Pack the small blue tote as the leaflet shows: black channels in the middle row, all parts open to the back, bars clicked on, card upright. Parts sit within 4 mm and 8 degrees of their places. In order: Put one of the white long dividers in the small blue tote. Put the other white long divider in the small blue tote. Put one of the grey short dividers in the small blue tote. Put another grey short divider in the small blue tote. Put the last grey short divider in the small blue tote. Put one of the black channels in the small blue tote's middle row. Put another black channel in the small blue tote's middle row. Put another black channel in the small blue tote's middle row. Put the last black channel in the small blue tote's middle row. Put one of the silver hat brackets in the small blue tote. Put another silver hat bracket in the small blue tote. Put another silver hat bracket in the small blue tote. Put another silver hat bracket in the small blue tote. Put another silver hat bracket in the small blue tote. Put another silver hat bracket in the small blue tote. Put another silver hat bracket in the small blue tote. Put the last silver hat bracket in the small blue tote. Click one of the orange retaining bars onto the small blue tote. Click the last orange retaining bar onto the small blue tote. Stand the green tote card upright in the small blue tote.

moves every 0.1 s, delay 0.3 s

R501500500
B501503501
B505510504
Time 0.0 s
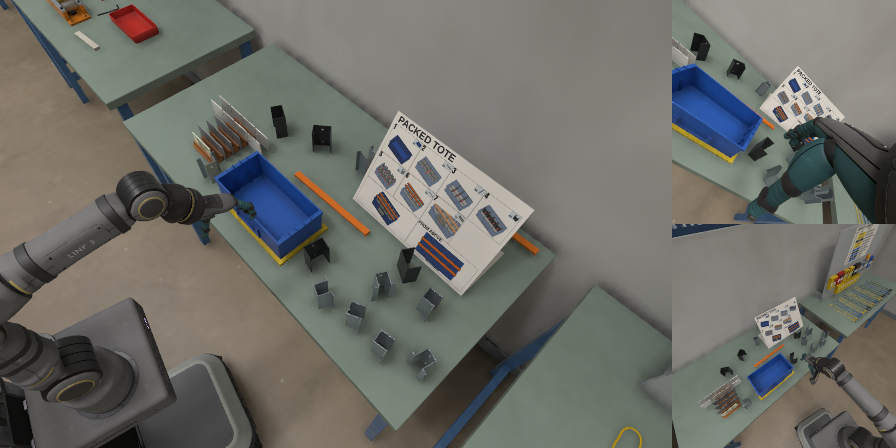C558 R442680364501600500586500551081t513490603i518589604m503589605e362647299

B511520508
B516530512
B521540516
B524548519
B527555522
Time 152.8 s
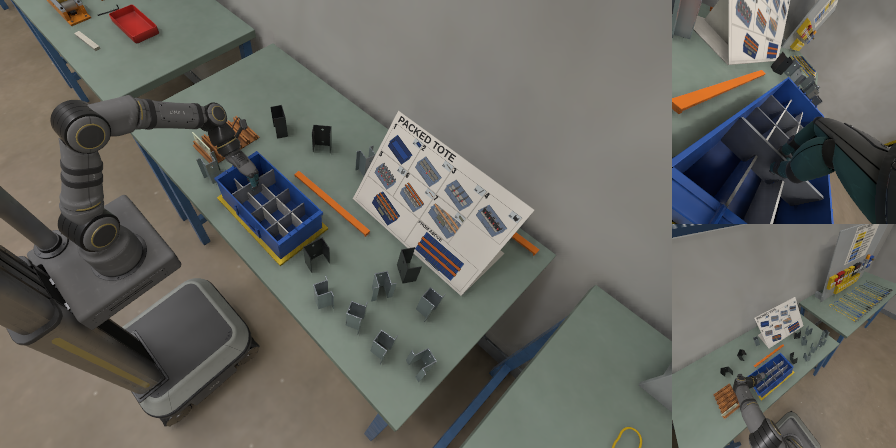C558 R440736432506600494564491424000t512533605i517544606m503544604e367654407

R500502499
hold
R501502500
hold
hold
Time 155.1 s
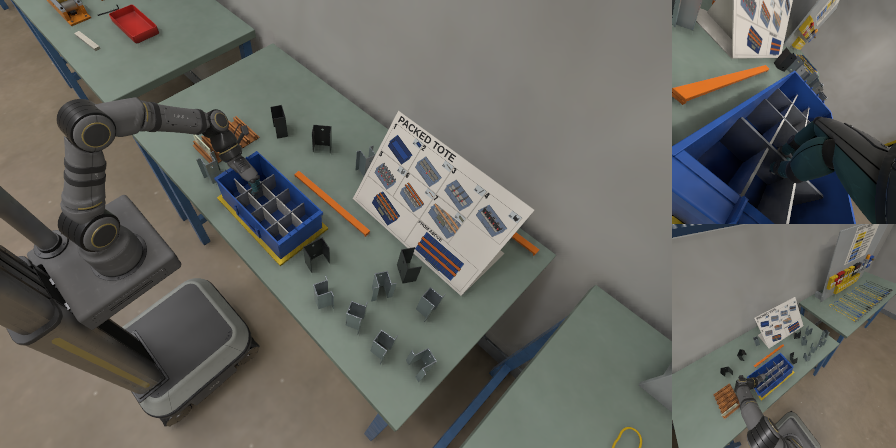C558 R440742432506600494564491424000t512533605i517544606m503544604e369655409

R501502500
hold
hold
R500500500
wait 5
Rt502509497i500494498m501496498
Rt500501500i500499500m500499500
Rt500499500i500501500m500501500
Rt500498500i499501500m500502500
Rt500498500i500504501m500502500
Rt500498499i500504500m500503499
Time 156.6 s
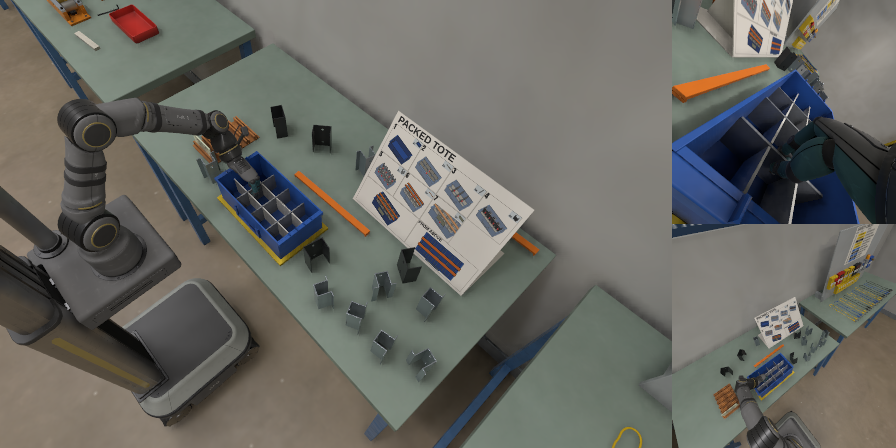C558 R440743432506600494564491424000t512533605i518545606m503545605e369655409

Rt500495499i500506498m500505500
Rt501496499i500508499
Rt501497500i501508500
Ri501504500
hold
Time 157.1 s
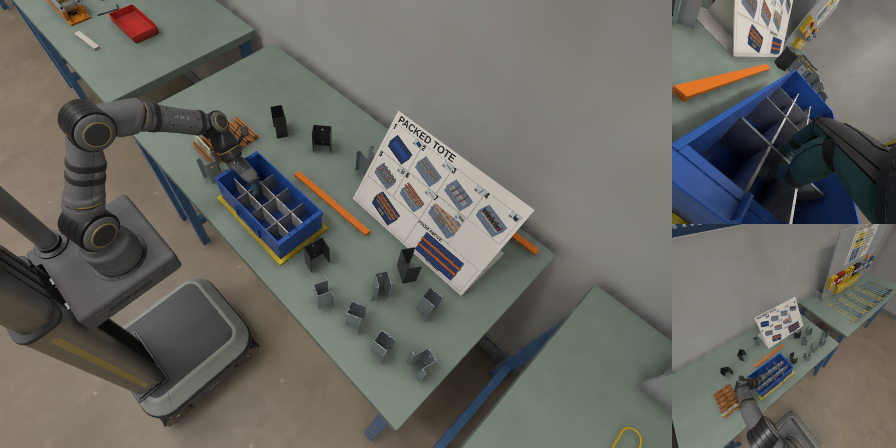C558 R439743433506600494564491424007t512528604i517547606m503550604e369655409

Ri500498499
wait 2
R501498500
R501492500e500493500
R501484500e500484500
R500475499e500476499
R500469499e499473498
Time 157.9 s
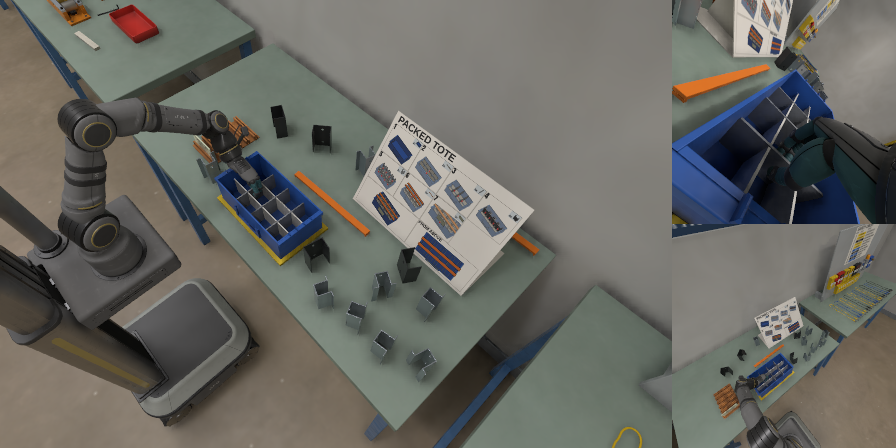C558 R440743433506600494564491424012t513526604i518552605m503551605e369655409

R500469500e499473498
R501472500e499474500
R501475500e500475500
R501476500e500475500
R500481500e502477502
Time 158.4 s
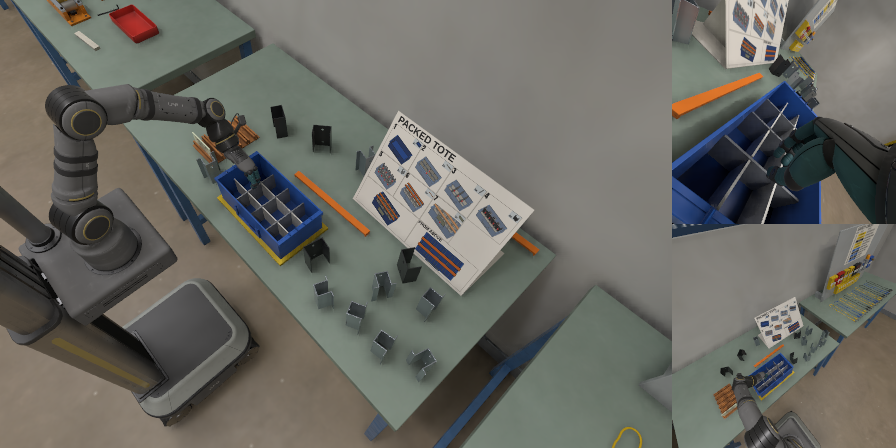C558 R439731433506600494564491424012t513526604i518552605m503551605e369646409

R500489500e502484503
hold
hold
hold
R501499499
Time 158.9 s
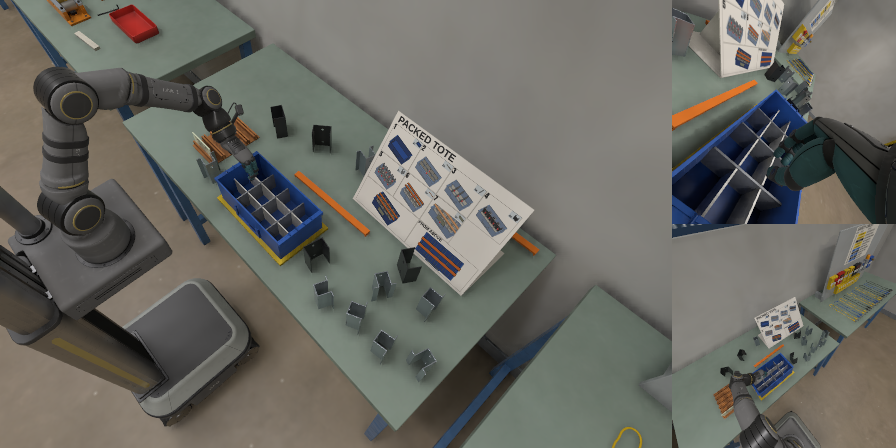C558 R439723433506600494564491424012t513526604i518552605m503551605e369636409

hold
B501500500
B510501499
B524502498
B537502496
B540502496
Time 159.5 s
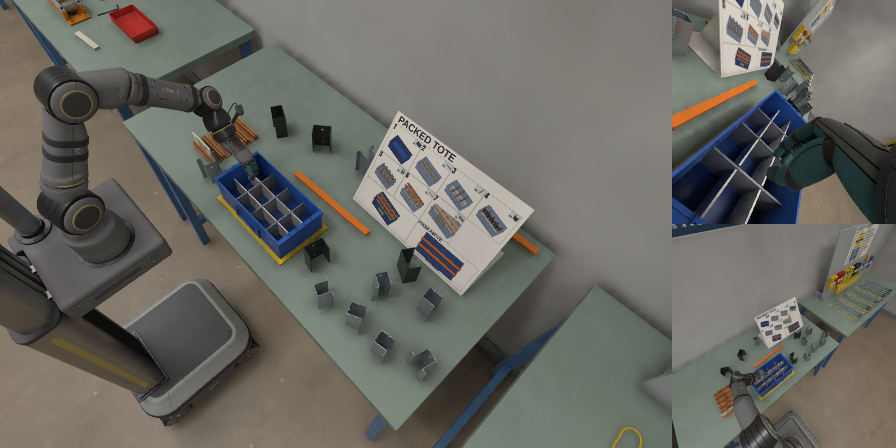C558 R440723432506600494564491424012t513526604i518552605m503551605e369635409

B532502497
B516502498
hold
hold
hold
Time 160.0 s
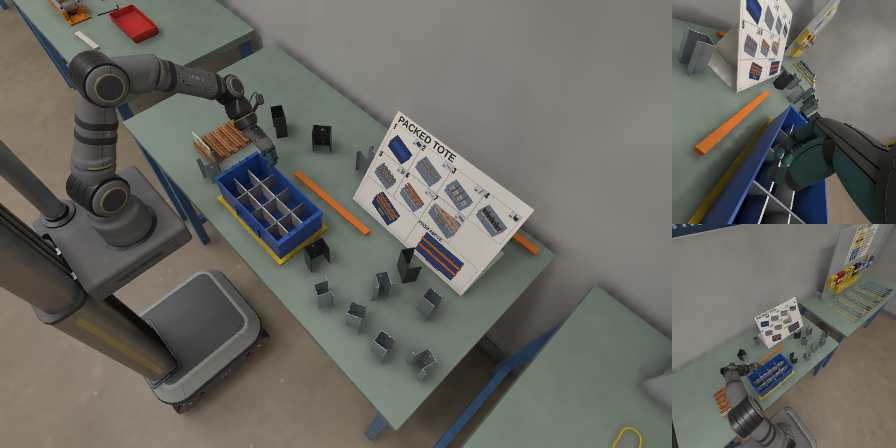C558 R452724444506600494563491423012t513526604i518552605m503551605e381635420

hold
hold
hold
R503500502500499500500t500497500i500504500m501504500
R506499504500497500500t500491500i500509500m501510500
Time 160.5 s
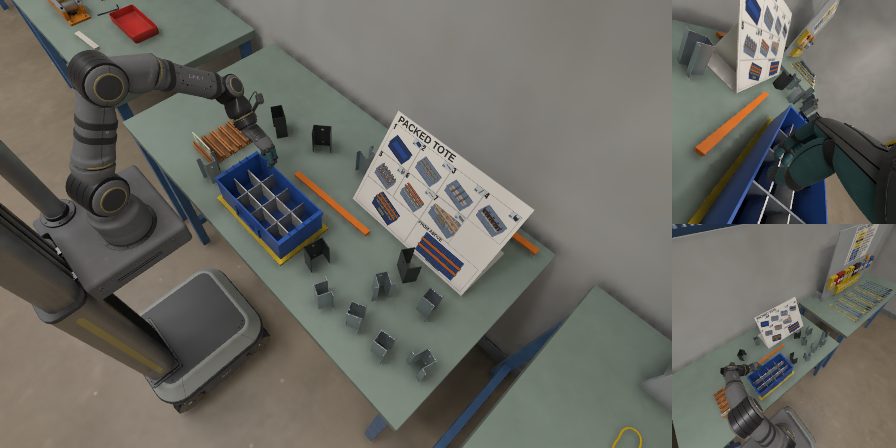C558 R452723443506600494563491423012t513526604i518552605m503551605e381635421

R509498509500495501500t500486500i500515500m500514500
R511497513500493501500t500483500i500517500m500516501
R515498517501491501500t500481500i500518500m500518501
R520498521501489501500t500481500i500518500m500519500
R525499525501486501500
R527499529501484502500
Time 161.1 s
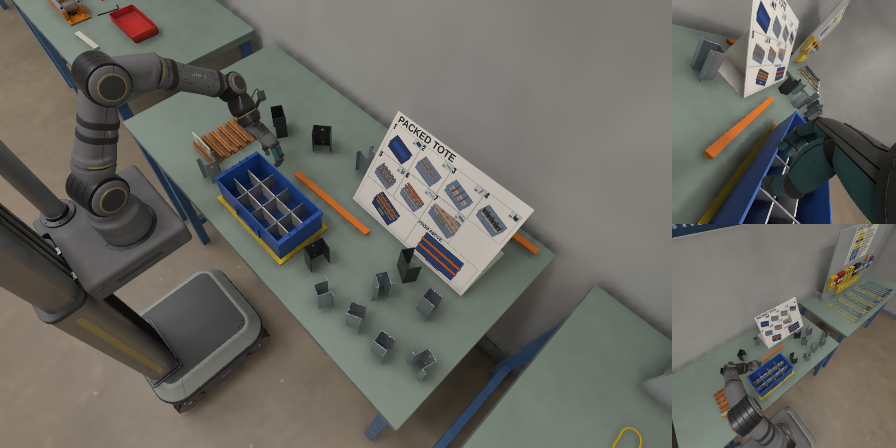C558 R455722447506600494568492427044t513511604i518568605m503567605e382636422

R528498530501483502500
R528496531501483501500
R529496531501483501500
R529496531501483501500
R528496531501483502500
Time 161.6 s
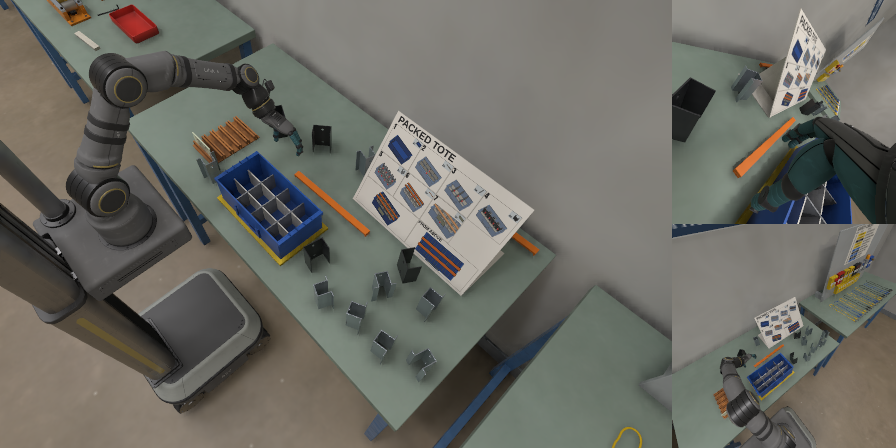C558 R466722459504600496582495444076t513495604i518583605m503584605e387640426

R527496531501483501500
R527496530502483501500
R527497529502483501500
R527500527502484501500
R524504525501486501500
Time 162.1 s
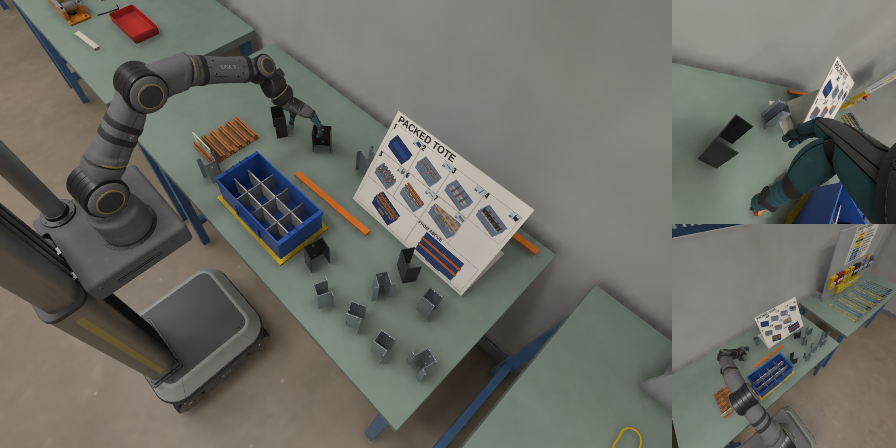C558 R478720472502600498594497466076t513495604i518583605m503584605e395648430

R518511518501490501500
R510517510
R504520503501497500500
R501519501
R500513501
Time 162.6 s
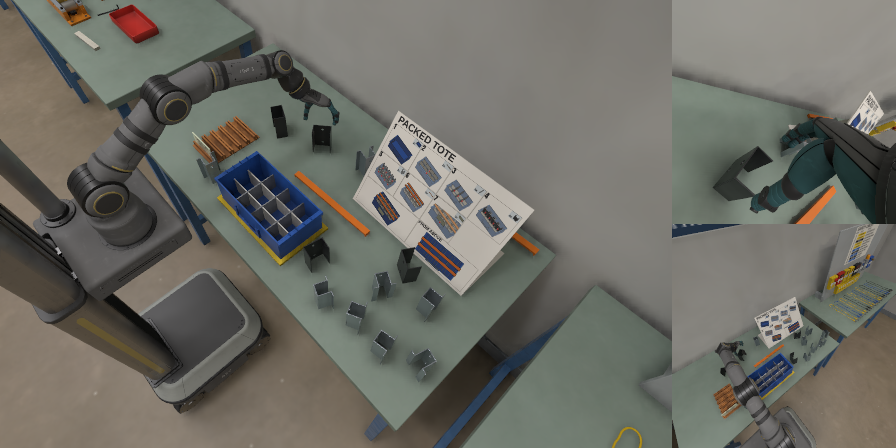C558 R488722483500600499599500487076t513495604i518583605m503584605e404659432

R500509501500500500500
hold
hold
hold
hold
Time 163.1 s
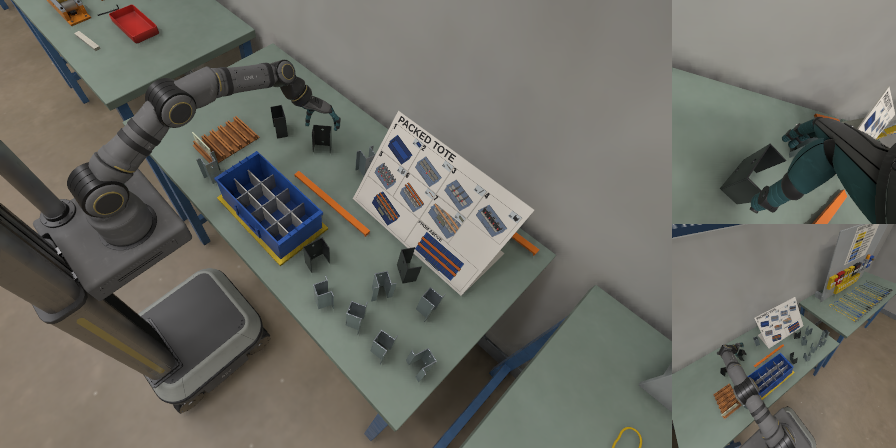C558 R488729484500600500599500488076t513495604i518583605m503584605e405662434

hold
R500501500
R500503500
R500506501
R500509502
R501512502
R501513501500501500500
R501512501
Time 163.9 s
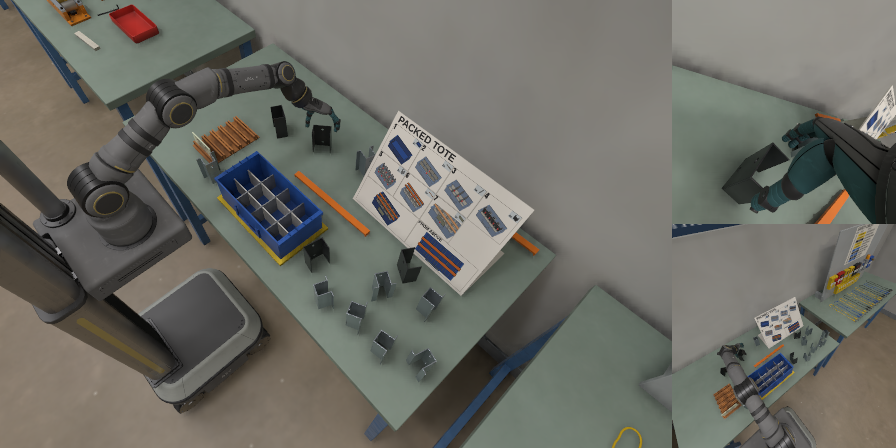C558 R488730484500600500599500488076t513495604i518583605m503584605e405663434

R500510501
R500507501
R500504501
hold
hold
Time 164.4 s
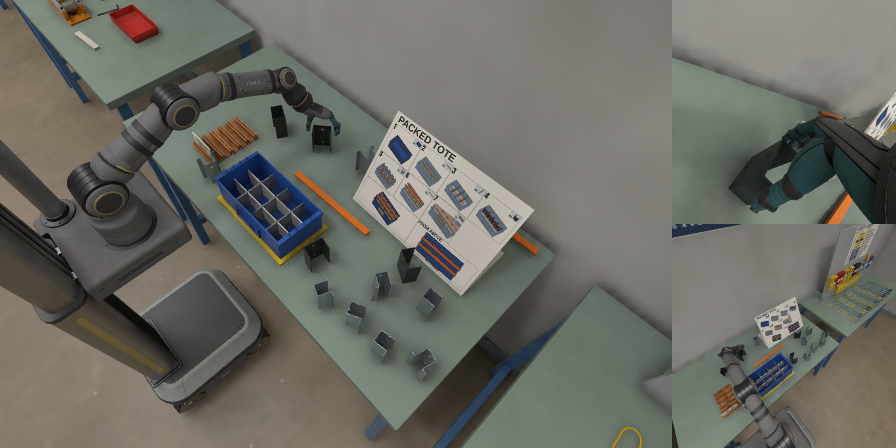C558 R489736485500600500599500487076t513495604i518583605m503584605e406666435

hold
R500500499t500503500i500497500m500497500
Rt500506500i500495500m500494500
Ri500495500
Rt500505500i500495500m500495500
Rt500505500i500495500m500495500
Rt500505500i500495500m500495500
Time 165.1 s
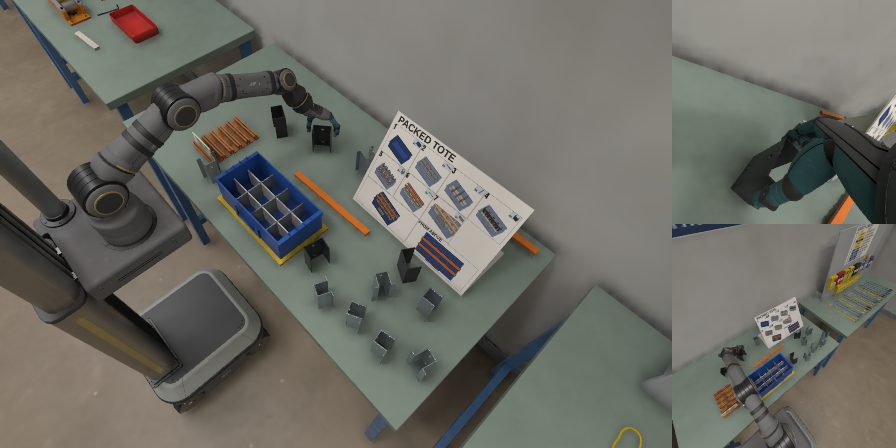C558 R488737485500600500599500487070t513498604i518580605m503581605e406667436

Rt500505500i500495500m500495500
Rt500505500i500495500m500495500
Rt500501500i500499500m500499500
Rt500508500i500496500m500498500
Rt500516499i500491500m500496500
Rt501521498i500488499m500494499
hold
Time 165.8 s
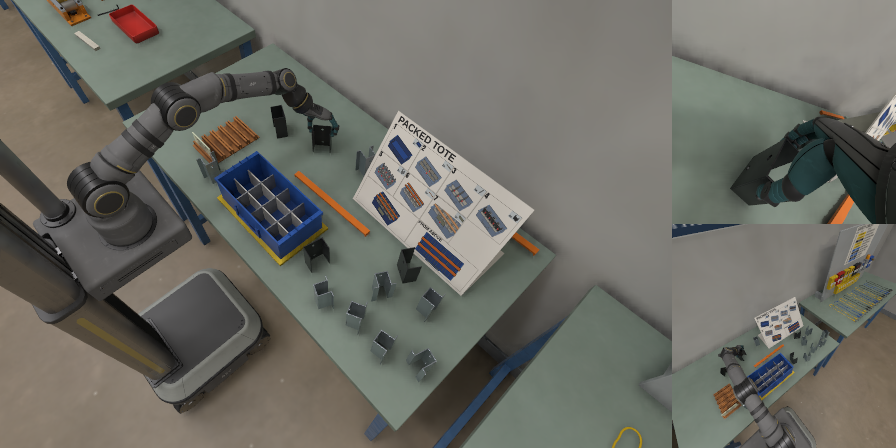C558 R489737485500600500599500487056t513505604i518573605m503573605e406667436

Rt501521498i499486499m500492499
hold
R500497500
R500495499
R500490499
R500485499
R499480499500499500500
R498476498500498500500
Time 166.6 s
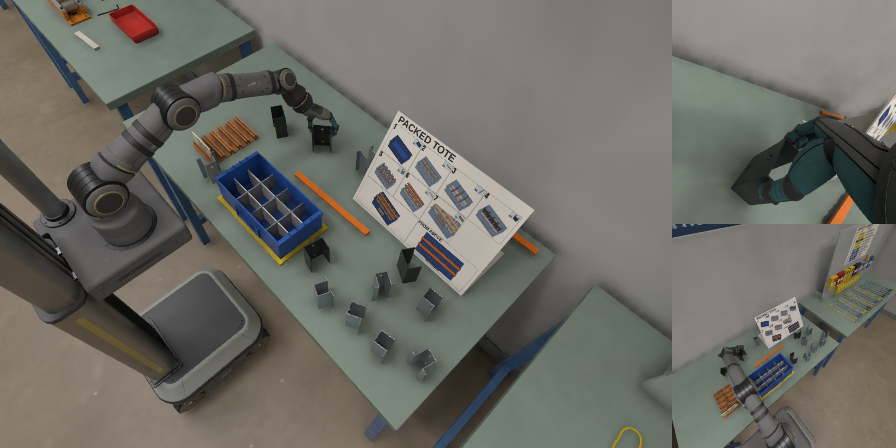C558 R488736485500600500599500487053t513507605i517572605m503572605e406667436

R497471496500495500500
R496466494500492500500
R495461494500489500500
R494459493500488500500
R493460492500487500500
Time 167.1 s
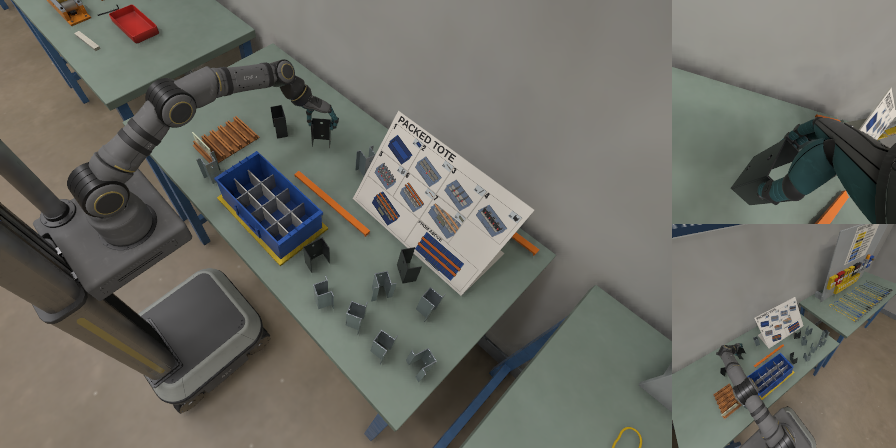C558 R488729485500600500599500489053t513507605i517572605m503572605e405662434

R493465491500486500500
R493472490500485500500
R493479489500484500500e496482476
R491486487500484500500e496483475
R489492486500483500500e496484475
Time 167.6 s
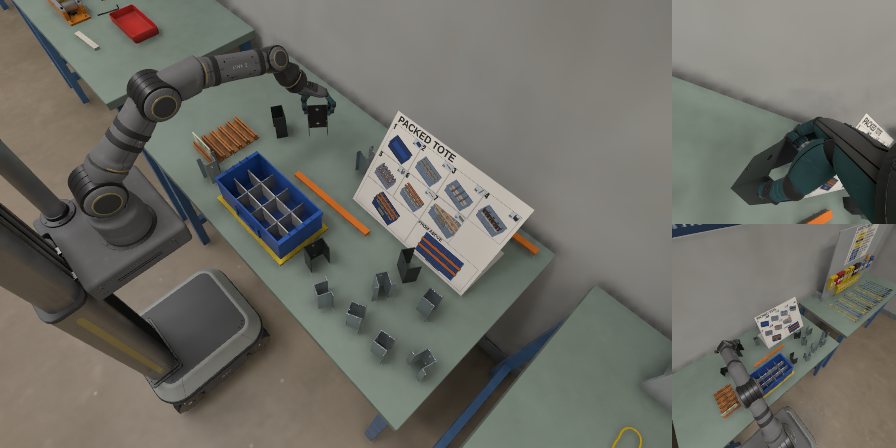C558 R485713482501600500600499506053t513507605i517572605m503572605e401650426

R488496484500483501500
R488498483500482501500
R489499483500482501500
R490499483500482500500
R490499483500483500500
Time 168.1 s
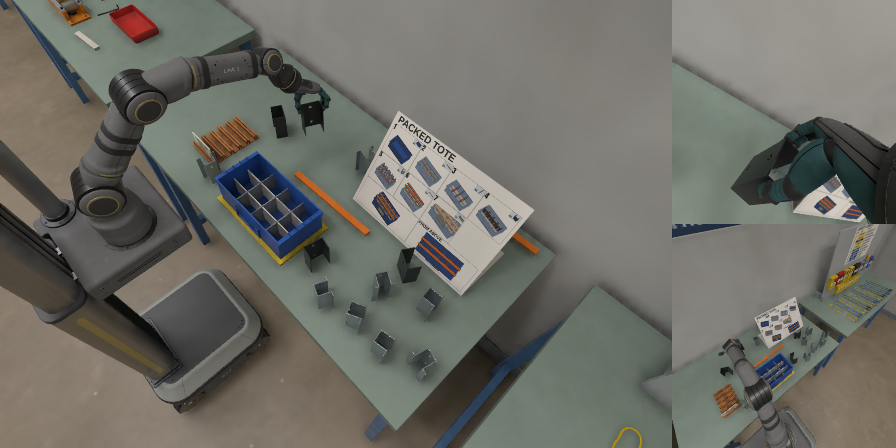C558 R481706476501600500594499533053t513507605i517572605m503572605e398642415

R490499483500483500500
R489498484500482501500
R488499484500482501500
R489499484500482501500
R489501484500482500500
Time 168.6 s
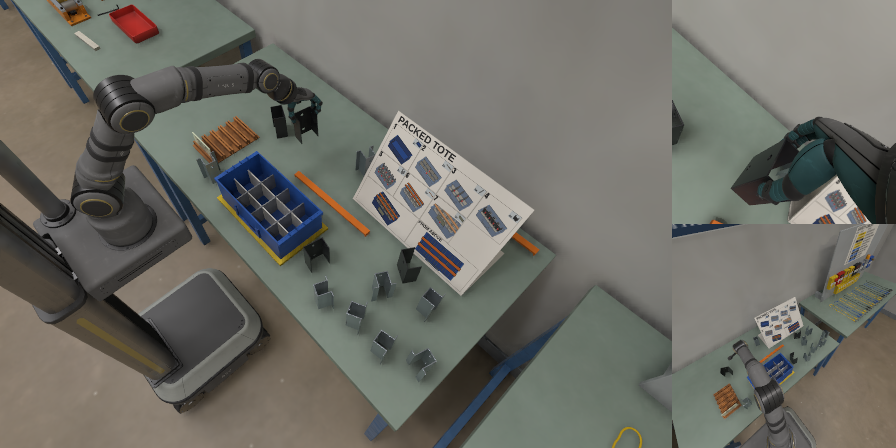C558 R476706469501600500582499557053t513507605i517572605m503572605e396638405

R489500484500482500500
R488500484500482501500
R488499484499483501500
R489499484500483501500
R489498484500482500500
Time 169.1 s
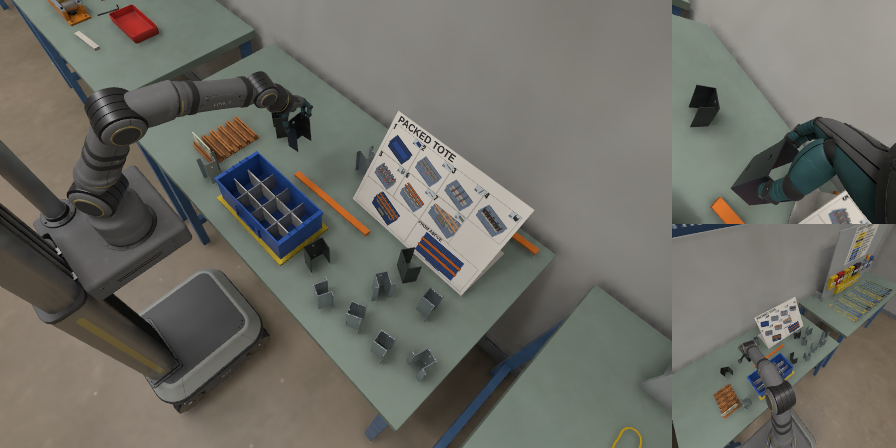C558 R471706463501600500566499575053t513507605i517572605m503572605e396637395

R489498484500482500500
R489498485500482500500
R489499485500482500500
R489499484500482501500
R489499484500482501500
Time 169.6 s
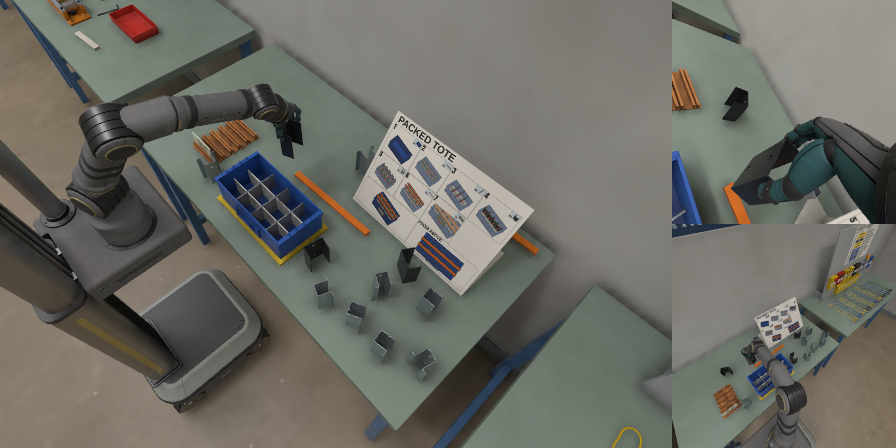C558 R465705455501600500541500591053t513507605i517572605m503572605e396637386

R489499484500483501500
R489499484500483500500
R489499483500483500500e503507484
R488499482499482500500
R488499482499482501500
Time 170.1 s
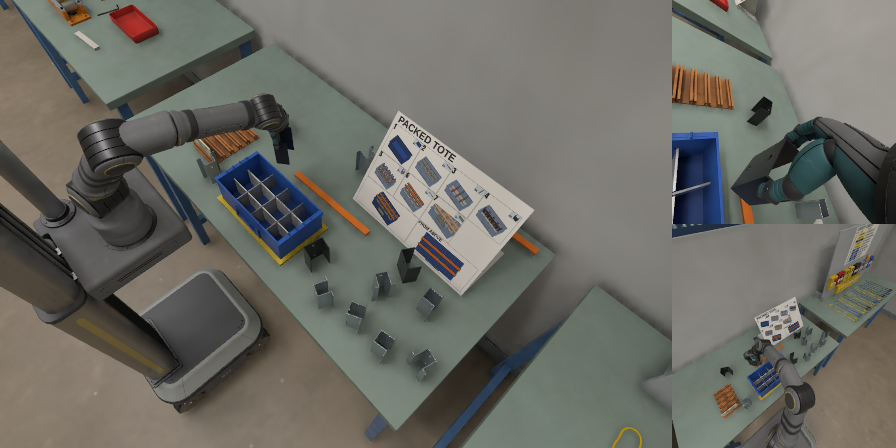C558 R461705449501600500517500599053t513507605i517572605m503572605e397640379

R488499483499482501500
R489499485500482501500
R489499485500482500500
R489499484500483500500
R489499483500483500500
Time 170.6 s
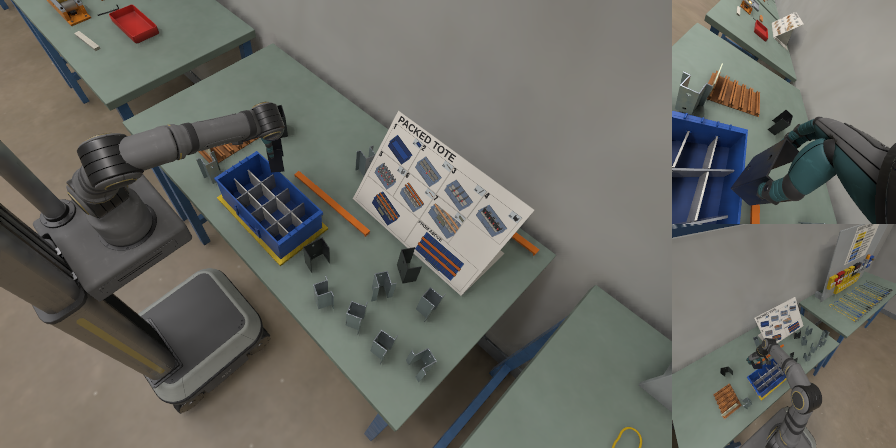C558 R455705440501600500487500599053t513507605i517572605m503572605e397642373

R489499483500483501500
R489499484500482501500
R489499484500482500500
R489499485499482500500
R489501486499483500500
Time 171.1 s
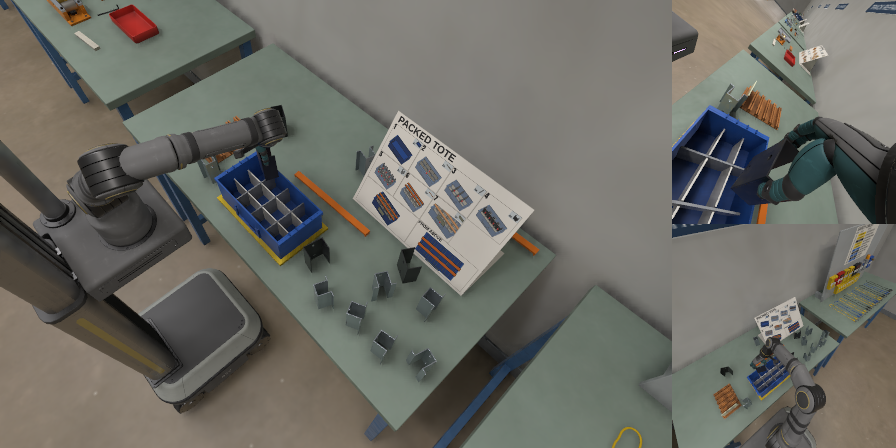C558 R450705433501600500461500592053t513507605i517572605m503572605e398644369

R490504488499485501500
R492510491500489500500
R495516493500492500500
R498520495
R499522497
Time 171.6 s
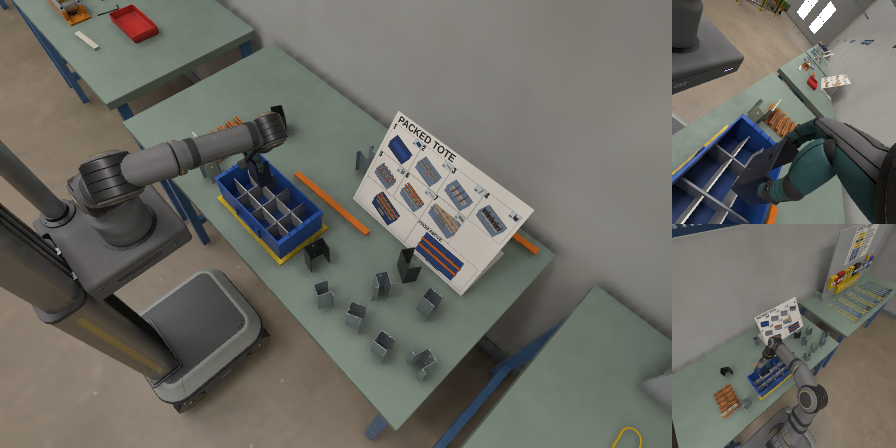C558 R445705426501600500438500579053t513507605i517572605m503572605e398646367

R500519499
R500515500
R501510501
R501507500
R500504500
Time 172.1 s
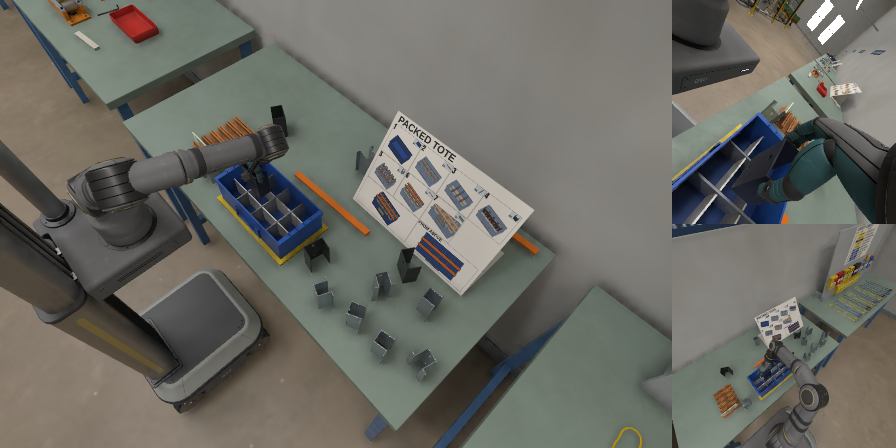C558 R444714424501600500433500574053t513507605i517572605m503572605e400649365

R500501500
hold
hold
hold
hold
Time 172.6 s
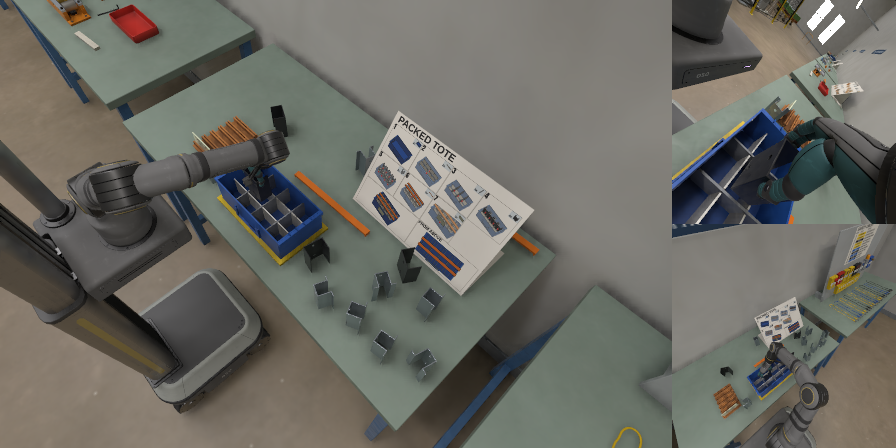C558 R444717424501600500433500574053t513507605i517572605m503572605e401650365

R500499501
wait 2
R500500501
R500502501
R500504501
R500505501
R501506500
R501506500
R500506500
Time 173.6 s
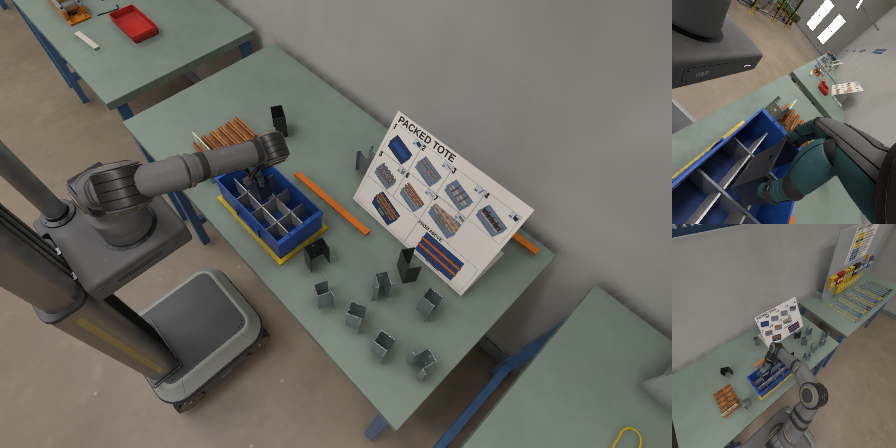C558 R444718425501600500433500574053t513507605i517572605m503572605e401650365

R500505500
R500505500
R500505501
R500505501
R500505501500499500500
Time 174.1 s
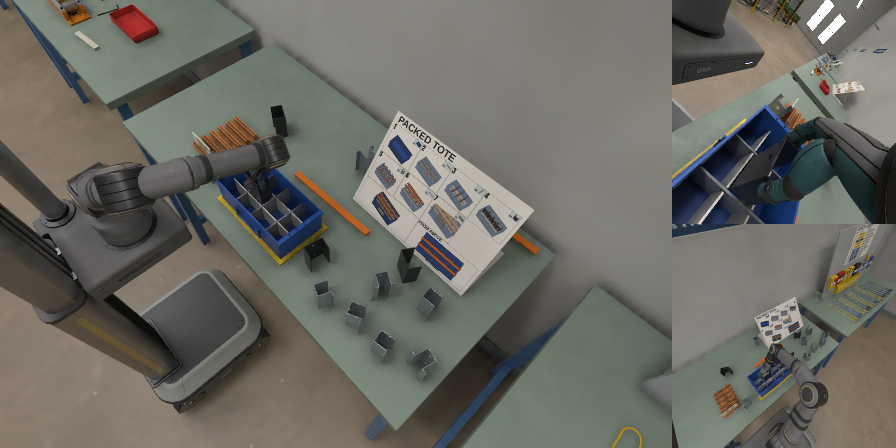C558 R444721425501600500433500574053t513507605i517572605m503572605e402651365

R500505500
R500505500
R500506500
R501506500
R501506501
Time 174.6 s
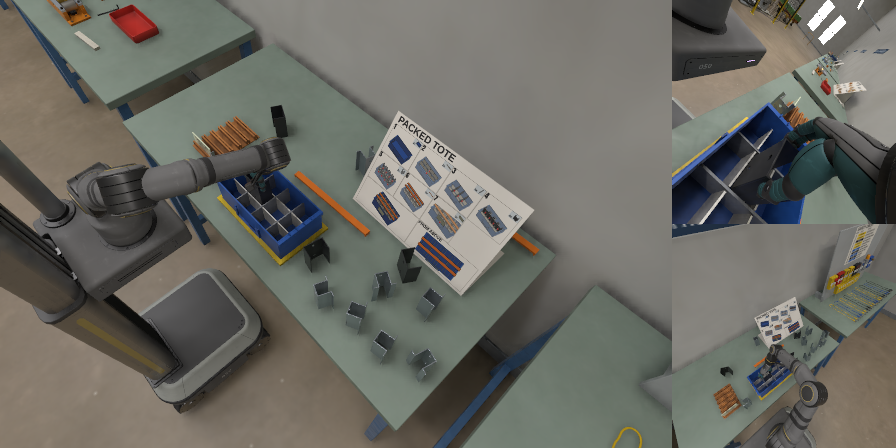C558 R444723425501600500432500574053t513507605i517572605m503572605e403652365

R501505501
R500505501
R501505501
R501505501
R501505501
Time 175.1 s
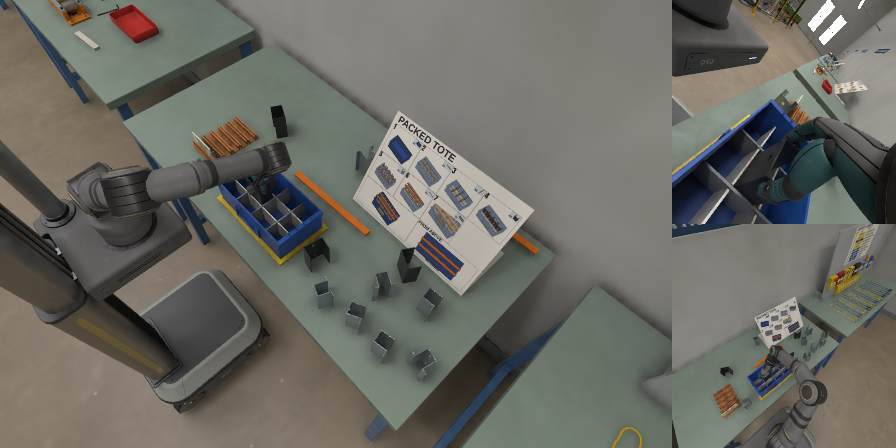C558 R444726425501600500432500574053t513507605i517572605m503572605e404653365

R500504501
hold
hold
hold
R500500500
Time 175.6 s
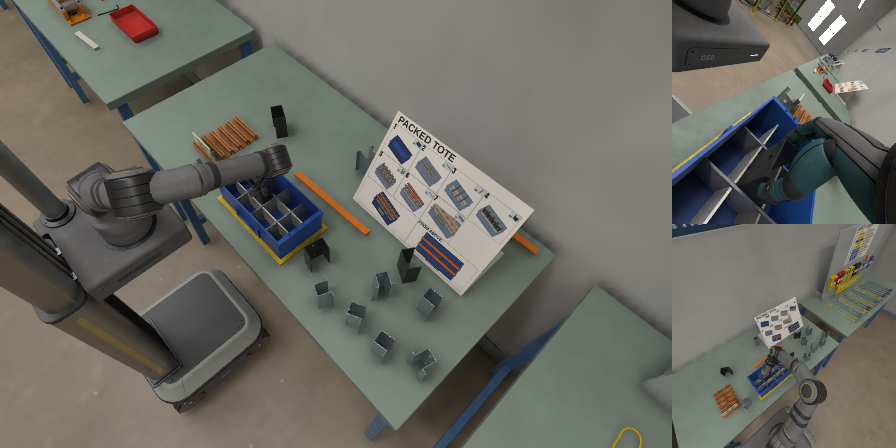C558 R444729425501600500432500574053t513507605i517572605m503572605e405654365

R500501500
R499503500500500501500
R499504500
R500505500
R500505500
R500505500
R500504500
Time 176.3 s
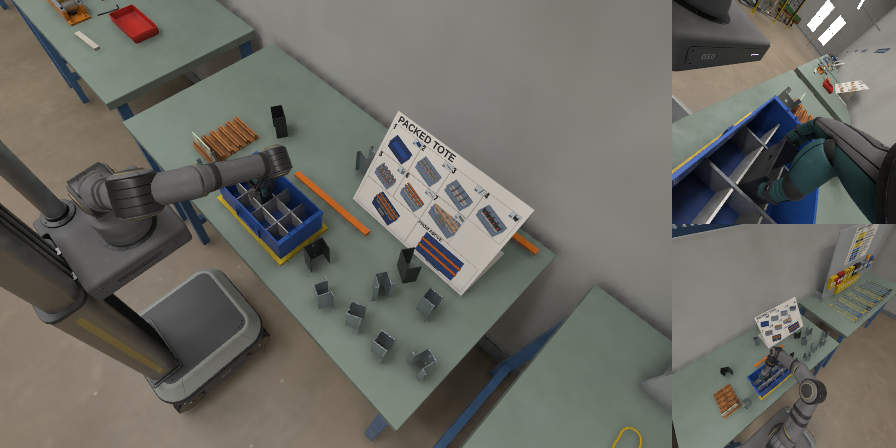C558 R444730425500600500432500574053t513507605i517572605m503572605e406655365

R500504499
R500504500501500500500
R499505500
R500505500
R500505500
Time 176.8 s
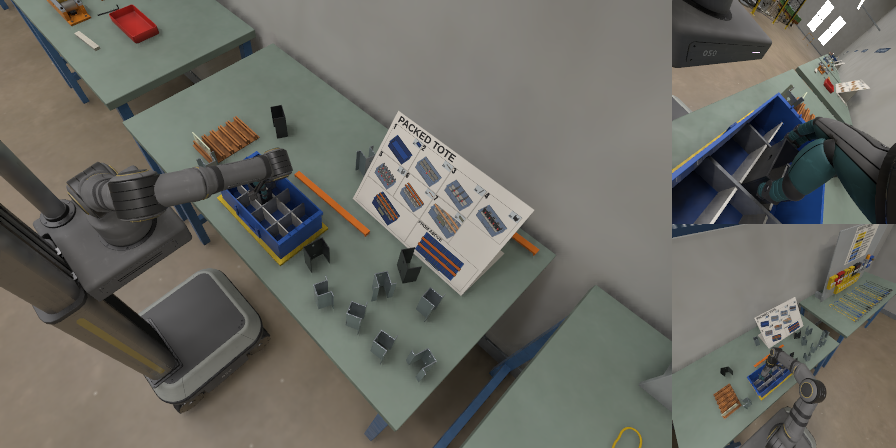C558 R444732425500600500432500574053t513507605i517572605m503572605e406656365

R500505500
R500504500
R500503500
hold
R500499500
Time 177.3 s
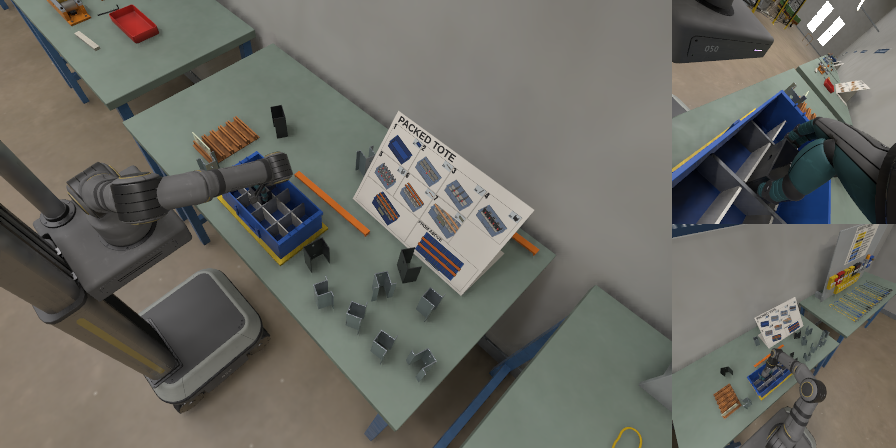C558 R444735425500600501432499574053t513507605i517572605m503572605e407657364

hold
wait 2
Rt503521497i501487499m499493499
hold
R501500500t501511500i500493500m500496500
Rt499500500i499500500m501500500
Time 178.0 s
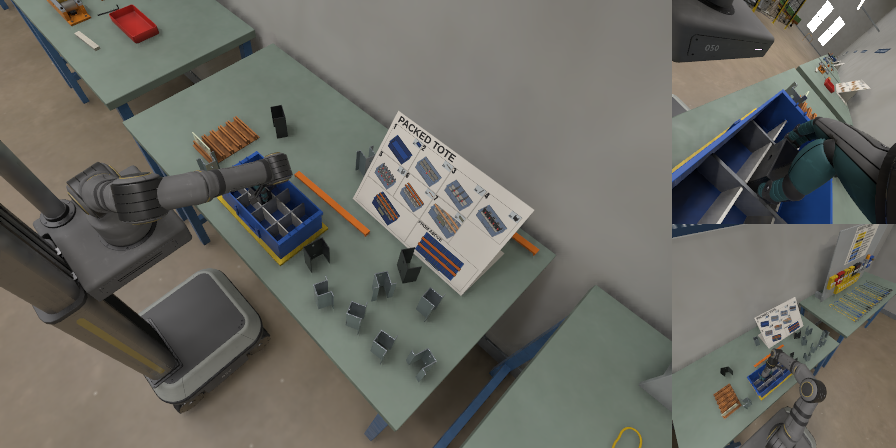C558 R443735425500600501432499574053t512507605i517572605m503572605e407657364

Rt499499500i499501500m501501500
R500500500t499499500i500502500m500502500
Rt500498500i500502500m500502500
Rt500498500i500503500m500503500
Rt500495500i500504500m500504500
Rt500496500
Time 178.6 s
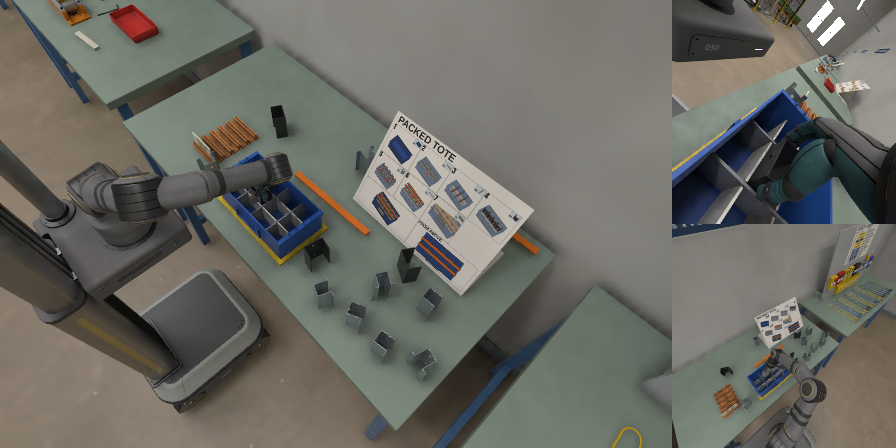C558 R444735425500600501432499574057t513505605i517574605m503574605e407657364

hold
Rm500501500
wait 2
R500498500
R500496500
R501494500
R501491500
R501489501
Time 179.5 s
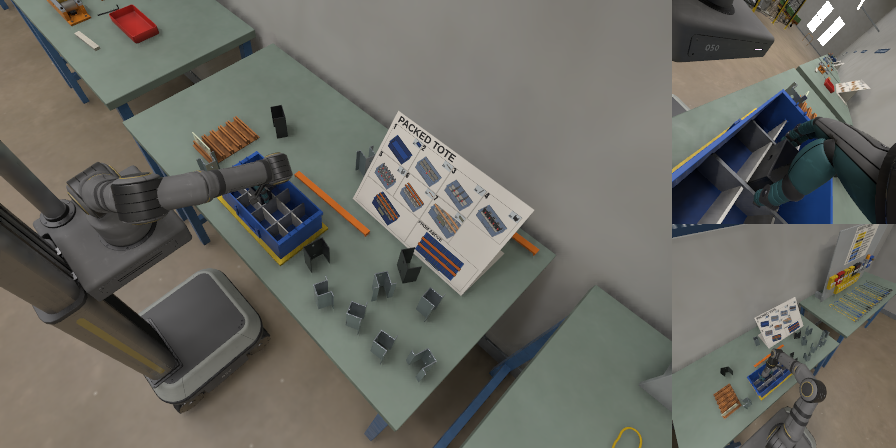C558 R444735425500600501432499574066t512499605i517578605m503578605e407657364

R501486501
R501486500
R501487499
hold
R500496500
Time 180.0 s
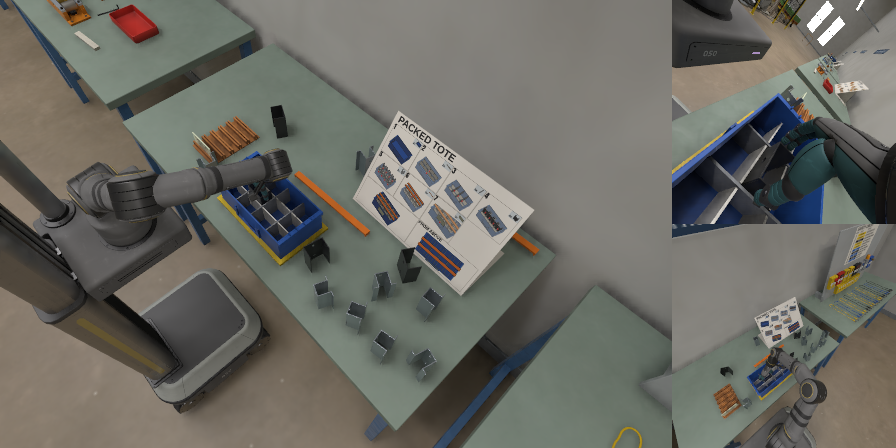C558 R444732425500600501432499574066t512499605i517578605m503578605e406655364

hold
hold
hold
R501497501t500505500i500495500m500494500
R501493501t500511500i500489500m500489500
